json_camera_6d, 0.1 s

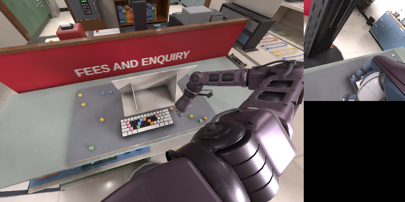R 167 68 613, 6 57 82, -68 62 -38, 14, tips 13 21 105, 13 58 106, 5 37 62, -8 34 55, -18 33 50. Base. Head -34 54. Camera 626, 0 -58 -81
{"arm": {"position": [0.167, 0.068, 0.613], "rotation": [0.726, 0.540, -0.426, -0.685, 0.622, -0.380], "gripper": 0.014, "thumb": [0.013, 0.021, 0.105], "index": [0.013, 0.058, 0.106], "middle": [0.005, 0.037, 0.062], "ring": [-0.008, 0.034, 0.055], "little": [-0.018, 0.033, 0.050]}, "base": [0.000, 0.000, 0.000], "head": [-0.586, 0.948]}

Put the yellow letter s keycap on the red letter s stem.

{"arm": {"position": [0.213, 0.066, 0.623], "rotation": [0.845, 0.418, -0.334, -0.534, 0.703, -0.469], "gripper": 0.015, "thumb": [0.013, 0.021, 0.105], "index": [0.013, 0.058, 0.106], "middle": [0.005, 0.037, 0.062], "ring": [-0.008, 0.034, 0.055], "little": [-0.018, 0.033, 0.049]}, "base": [0.000, 0.000, 0.000], "head": [-0.586, 0.948]}
